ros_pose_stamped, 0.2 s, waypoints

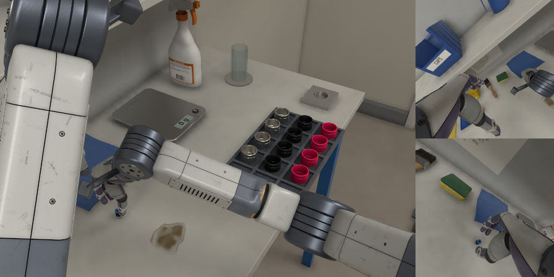R 722 -282 48, 0 0 -100, 98 -21 0, 35, tips 15 22 125, 24 72 125, 7 72 125, -10 40 66, -21 39 60. L 614 -116 368, 0 0 -100, -100 0 0, 96, tips 15 12 123, 21 -106 124, 4 -106 125, -13 -107 122, -28 -104 102. Camera 228 105 709, 43 -64 -64, -84 -54 -2
right_pose: {position: {x: 0.7224, y: -0.2819, z: 0.0479}, orientation: {x: 0.777, y: 0.630, z: 0.001, w: 0.000}}
right_gripper: {position: 0.0351}
right_thumb: {thumb_x: 0.0153, thumb_y: 0.0218, thumb_z: 0.1247}
right_index: {index_x: 0.0237, index_y: 0.0720, index_z: 0.1254}
right_middle: {middle_x: 0.0066, middle_y: 0.0717, middle_z: 0.1253}
right_ring: {ring_x: -0.0096, ring_y: 0.0401, ring_z: 0.0661}
right_little: {little_x: -0.0211, little_y: 0.0392, little_z: 0.0599}
left_pose: {position: {x: 0.6138, y: -0.1163, z: 0.3684}, orientation: {x: 0.707, y: -0.707, z: 0.000, w: 0.000}}
left_gripper: {position: 0.0960}
left_thumb: {thumb_x: 0.0150, thumb_y: 0.0120, thumb_z: 0.1231}
left_index: {index_x: 0.0211, index_y: -0.1056, index_z: 0.1242}
left_middle: {middle_x: 0.0040, middle_y: -0.1062, middle_z: 0.1253}
left_ring: {ring_x: -0.0126, ring_y: -0.1069, ring_z: 0.1215}
left_little: {little_x: -0.0281, little_y: -0.1044, little_z: 0.1022}

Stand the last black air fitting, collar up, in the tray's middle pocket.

right_pose: {position: {x: 0.7214, y: -0.2848, z: 0.0342}, orientation: {x: 0.777, y: 0.630, z: 0.001, w: 0.000}}
right_gripper: {position: 0.0232}
right_thumb: {thumb_x: 0.0153, thumb_y: 0.0286, thumb_z: 0.1247}
right_index: {index_x: 0.0237, index_y: 0.0671, index_z: 0.1254}
right_middle: {middle_x: 0.0066, middle_y: 0.0669, middle_z: 0.1253}
right_ring: {ring_x: -0.0097, ring_y: 0.0403, ring_z: 0.0656}
right_little: {little_x: -0.0218, little_y: 0.0390, little_z: 0.0592}
left_pose: {position: {x: 0.6137, y: -0.1162, z: 0.3685}, orientation: {x: 0.707, y: -0.707, z: 0.000, w: 0.000}}
